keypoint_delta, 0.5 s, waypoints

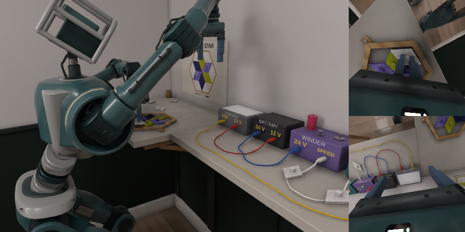R 128 75 969, 0 100 0, -49 0 87, 110. L -173 329 1056, 0 100 0, -95 0 31, 13. Base. Camera 373, -1 29 96, 100 3 0

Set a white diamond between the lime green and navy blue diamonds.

R500500500 L500504500504501497496500500 B500500500
